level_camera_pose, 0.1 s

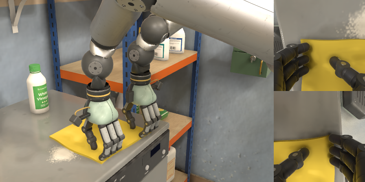R 10 424 803, -1 100 0, 78 1 -63, 34, tips 0 -27 144, 23 25 146, 0 25 146, -23 25 146. L -95 424 683, 0 100 -1, -78 0 62, 34, tips 0 27 144, 23 -25 146, 0 -25 146, -23 -25 146. Camera 1293, 0 35 94, 100 0 0
R503606451499600500578501437034t500500500i500500500m500500500r500500500 L476606421500600499422500562034t500500500i500500500m500500500r500500500

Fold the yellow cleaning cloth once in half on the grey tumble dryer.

R503608451500600500578500437025t500507499i500497500m500497500r500498500 L476608420500600499422501562035i500499501m500499501r500499501
